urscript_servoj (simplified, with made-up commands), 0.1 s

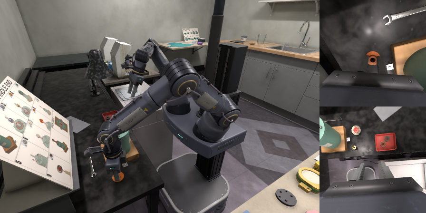R joints 87 41 123 134 -65 78 57, 335 -241 953, 38 0 -93, 0 -100 0, 48. L joints -8 53 0 82 -27 51 6, 547 131 776, 0 0 -100, -35 -94 0, 23. Torso joints 440. Base. Camera 609 622 1366, -41 -77 -49, -88 48 0
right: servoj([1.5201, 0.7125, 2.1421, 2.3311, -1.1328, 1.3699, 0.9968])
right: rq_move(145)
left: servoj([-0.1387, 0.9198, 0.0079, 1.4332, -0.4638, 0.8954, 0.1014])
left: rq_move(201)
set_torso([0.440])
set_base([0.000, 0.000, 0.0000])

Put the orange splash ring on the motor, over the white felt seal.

left: servoj([-0.1429, 0.9022, 0.0111, 1.4324, -0.4592, 0.9143, 0.0980])
left: rq_move(255)
set_base([0.000, 0.000, -0.0001])
